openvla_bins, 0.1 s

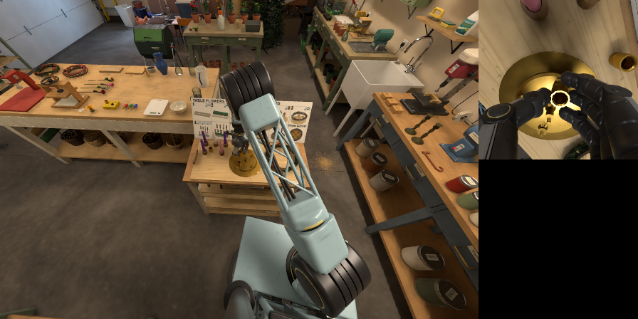R 3 -55 1104, 0 57 82, 53 -70 48, 22, tips 0 -21 175, 30 12 175, 0 24 178, -30 13 176. Camera 964, 0 -56 -83

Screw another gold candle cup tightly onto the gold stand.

128 128 128 128 150 160 12 128 128 128 128 128 128 128 128 128 128 128 128
